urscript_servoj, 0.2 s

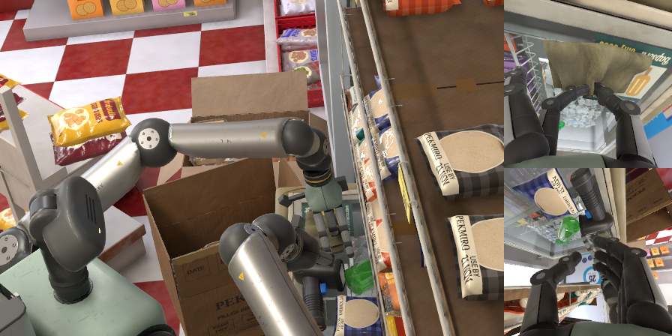R joints -11 115 66 141 -73 26 60, 416 -221 1007, 57 23 -79, -38 93 0, 19, tips 0 -19 145, 23 17 147, 0 18 147, -23 17 147. L joints 119 -11 -118 52 -70 40 26, 637 -86 846, 11 -11 -99, 66 75 -2, 2, tips 0 15 147, 23 -90 139, 0 -4 143, -23 -104 128. Torso joints 478. Camera -379 -1018 2109, 52 60 -61, 69 -71 -11
servoj([-0.1878, 2.0028, 1.1548, 2.4551, -1.2686, 0.4609, 1.0520]) # right
rq_move(217) # right
set_thumb([0.000, -0.019, 0.145]) # right
set_index([0.023, 0.017, 0.147]) # right
set_middle([0.000, 0.018, 0.147]) # right
set_ring([-0.023, 0.017, 0.147]) # right
servoj([2.0725, -0.1901, -2.0598, 0.9151, -1.2273, 0.6948, 0.4451]) # left
rq_move(251) # left
set_thumb([0.000, 0.015, 0.147]) # left
set_index([0.023, -0.090, 0.139]) # left
set_middle([0.000, -0.004, 0.143]) # left
set_ring([-0.023, -0.104, 0.128]) # left
set_torso([0.478])

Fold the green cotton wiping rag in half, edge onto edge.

servoj([-0.1883, 2.0036, 1.1546, 2.4536, -1.2686, 0.4610, 1.0513]) # right
set_thumb([0.000, -0.020, 0.145]) # right
servoj([2.0685, -0.1906, -2.0608, 0.9144, -1.2259, 0.6953, 0.4447]) # left
rq_move(232) # left
set_thumb([0.000, 0.019, 0.145]) # left
set_middle([0.000, -0.010, 0.145]) # left
